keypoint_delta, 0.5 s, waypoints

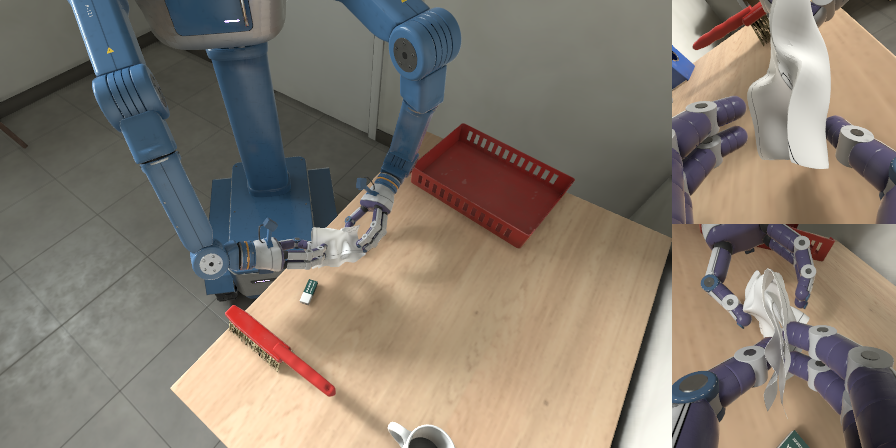R -53 717 472, 91 32 28, 39 -39 -83, 0, tips 0 -9 146, 12 7 147, -12 7 147. L 32 744 516, -50 35 -79, -58 54 61, 52, tips 0 35 145, 12 -34 147, -12 -34 147. Camera 799, -1 80 61, 100 2 0

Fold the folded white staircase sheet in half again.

R500500500t500514494i500489495m500489495 L500498501511489489489511512t500490500i500511500m500510500
